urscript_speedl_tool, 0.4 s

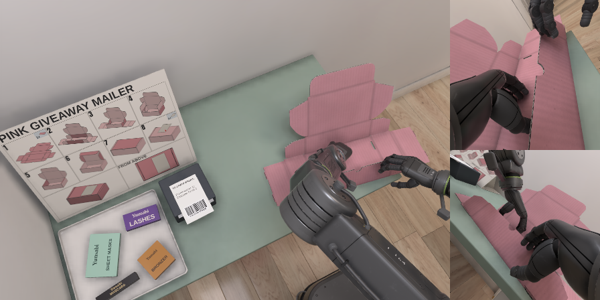R 446 904 328, -40 90 16, -64 -40 66, 40, tips 12 14 105, 18 66 106, 3 66 105, -12 73 103, -23 67 93. L 321 943 379, 5 100 -2, -65 2 -76, 44, tips 12 -11 104, 18 -68 105, 4 -68 105, -11 -68 102, -23 -71 91. Base. Camera 1738, 0 91 41, 100 0 0

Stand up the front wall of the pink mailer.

speedl(in_tool([-0.041, -0.030, -0.118, 0.24, 0.35, 0.61]), a=5) # right
rq_move(18) # right
set_thumb([0.000, -0.027, 0.000]) # right
set_index([0.000, 0.027, 0.000]) # right
set_middle([0.000, 0.027, 0.000]) # right
set_ring([0.007, 0.002, 0.003]) # right
set_little([0.001, 0.021, -0.010]) # right
speedl(in_tool([0.000, 0.000, 0.000, 0.00, 0.00, 0.00]), a=5) # left
rq_move(107) # left
set_thumb([0.000, 0.000, 0.000]) # left
set_index([0.000, 0.000, 0.000]) # left
set_middle([0.000, 0.000, 0.000]) # left
set_ring([0.000, 0.000, 0.000]) # left
set_little([0.000, 0.000, 0.000]) # left
set_base([0.000, 0.000, 0.000])
